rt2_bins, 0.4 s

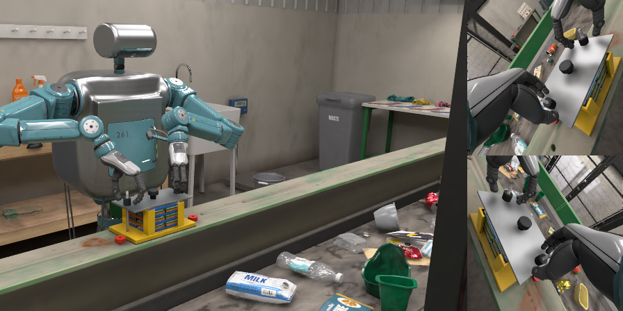R 433 -226 117, 0 0 -100, 89 45 0, 43, tips 15 18 124, 21 76 125, 4 76 125. L 434 -47 117, 0 0 -100, -89 46 0, 44, tips 15 -17 125, 21 -76 125, 4 -76 125. Base. Camera 1644 -1040 593, -68 70 -23, 71 70 3

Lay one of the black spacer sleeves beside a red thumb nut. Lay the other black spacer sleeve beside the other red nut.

0 128 128 128 128 128 128 166 128 131 128 128 124 128 128 123 128 128 128 128 128 128 128 169 128 124 128 128 132 128 128 133 128 128 128 128
